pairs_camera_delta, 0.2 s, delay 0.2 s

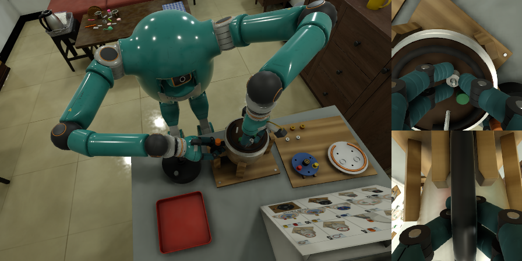R 88 71 721, 88 11 46, -18 -82 54, 0, tips 0 14 138, 12 -2 141, -12 -5 141. L 174 30 636, 11 52 85, -69 65 -31, 4, tips 0 10 145, 12 -11 147, -12 -10 146. Base. Camera 784, -11 -53 -84

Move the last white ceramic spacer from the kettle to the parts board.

R: position x=-4 y=+2 z=-2 rotation rx=+0.0 ry=+0.0 rz=+0.0 thumb thumb_x=+0 thumb_y=+18 thumb_z=-16 index index_x=+0 index_y=-17 index_z=-10 middle middle_x=+0 middle_y=-14 middle_z=-8 | L: position x=-4 y=-13 z=-21 rotation rx=+0.0 ry=+0.0 rz=-0.1 grip=-3 thumb thumb_x=+0 thumb_y=-3 thumb_z=-1 index index_x=+0 index_y=+1 index_z=+0 middle middle_x=+0 middle_y=+2 middle_z=-1 | base forward=+0 left=+0 turn_left=+0.0
